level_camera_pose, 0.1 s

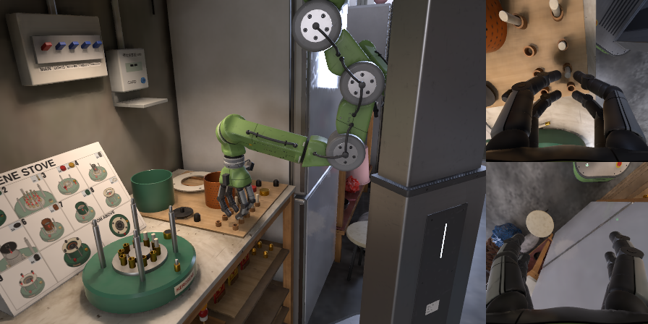R 472 316 1446, 0 100 0, -91 0 -41, 126, tips 18 -74 147, 18 74 147, -18 74 147, -18 -74 147. L -38 487 953, 0 100 0, 80 0 -60, 17, tips 18 16 147, 18 -17 147, -18 -16 146, -18 17 146. Base. Camera 542, -1 33 95, 100 4 0
R618579611500600500409500459126t500500500i500500500m500500500r500500500 L491622488500600500580500440017t500500500i500500500m500500500r500500500 B500500500

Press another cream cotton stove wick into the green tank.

Li500501500
